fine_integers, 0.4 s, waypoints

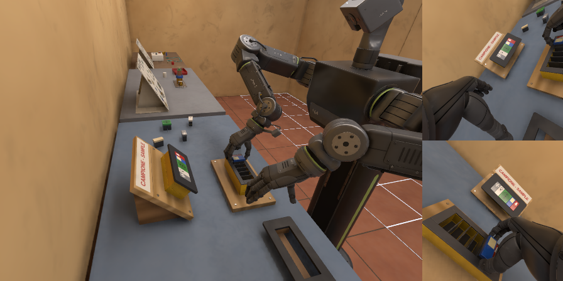R 464 6 84, 0 -1 -100, 100 0 0, 44, tips 12 11 104, 20 67 105, 5 68 105, -8 34 55, -18 33 50. L 500 281 172, 0 0 -100, -91 41 0, 81, tips 13 10 103, 18 -89 104, 3 -90 105, -11 -90 102, -24 -88 86. Base. Camera 748 598 539, -25 -82 -51, -96 27 4
46426,576,8376,22147,22201,-37,4421,1234,1087,10442,1992,6742,10537,486,6793,10522,-801,3396,5533,-1825,3275,5043,50001,28107,17171,17084,-26353,-2,8060,1265,1033,10331,1774,-8904,10425,332,-8953,10525,-1055,-9012,10210,-2365,-8788,8574,0,0,0

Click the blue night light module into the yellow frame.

46446,579,8381,22147,22202,-32,2651,1326,1919,10345,1949,6132,10494,485,6179,10435,-801,3401,5432,-1725,3275,4893,50000,28093,17171,17086,-26359,-20,8060,1264,1033,10331,1775,-8904,10426,332,-8953,10525,-1056,-9012,10210,-2366,-8788,8574,0,-22,0
